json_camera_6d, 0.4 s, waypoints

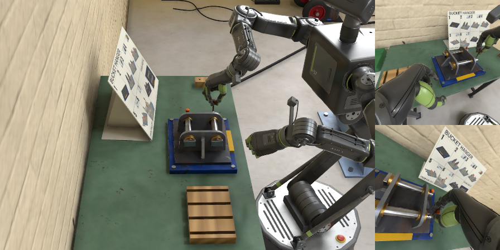R 99 -87 1866, -4 78 62, -96 -21 20, 3, tips 15 38 124, 24 51 125, 6 59 125, -10 43 56, -22 42 51. L 236 65 1649, 0 29 96, 100 -6 1, 29, tips 15 -16 124, 15 -77 125, 7 -43 74, -10 -40 66, -21 -39 60. Base. Camera 2072, 3 -79 -61
{"right": {"position": [0.099, -0.087, 1.866], "rotation": [-0.286, 0.587, -0.758, -0.957, -0.208, 0.200], "gripper": 0.003, "thumb": [0.015, 0.038, 0.124], "index": [0.024, 0.051, 0.125], "middle": [0.006, 0.059, 0.125], "ring": [-0.010, 0.043, 0.056], "little": [-0.022, 0.042, 0.051]}, "left": {"position": [0.236, 0.065, 1.649], "rotation": [-0.059, -0.956, 0.287, 0.998, -0.057, 0.013], "gripper": 0.029, "thumb": [0.015, -0.016, 0.124], "index": [0.015, -0.077, 0.125], "middle": [0.007, -0.043, 0.074], "ring": [-0.010, -0.040, 0.066], "little": [-0.021, -0.039, 0.060]}, "base": [0.000, 0.000, 0.000]}

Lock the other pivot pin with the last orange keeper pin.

{"right": {"position": [0.097, -0.082, 1.871], "rotation": [-0.286, 0.586, -0.758, -0.957, -0.209, 0.200], "gripper": 0.000, "thumb": [0.015, 0.051, 0.119], "index": [0.023, 0.048, 0.124], "middle": [0.006, 0.049, 0.120], "ring": [-0.010, 0.043, 0.056], "little": [-0.022, 0.042, 0.050]}, "left": {"position": [0.236, 0.065, 1.649], "rotation": [-0.058, -0.956, 0.286, 0.998, -0.057, 0.013], "gripper": 0.029, "thumb": [0.015, -0.016, 0.124], "index": [0.015, -0.078, 0.125], "middle": [0.007, -0.043, 0.074], "ring": [-0.010, -0.040, 0.066], "little": [-0.021, -0.039, 0.060]}, "base": [0.000, 0.000, 0.000]}
